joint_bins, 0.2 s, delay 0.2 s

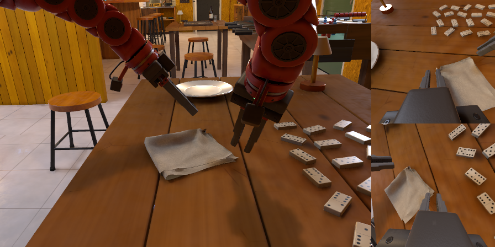R joints 21 22 15 1 37 -29 -73, 578 -431 47, 21 42 -88, 34 -88 -33, 16. L joints -99 17 32 -1 42 -11 -9, 611 -262 65, 53 -36 -77, -56 -83 -1, 14. Torso joints 735. Camera 176 -720 289, 62 68 -38, 73 -68 -3

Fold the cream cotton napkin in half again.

125 128 130 128 130 127 128 50 122 126 132 128 135 126 125 43 128
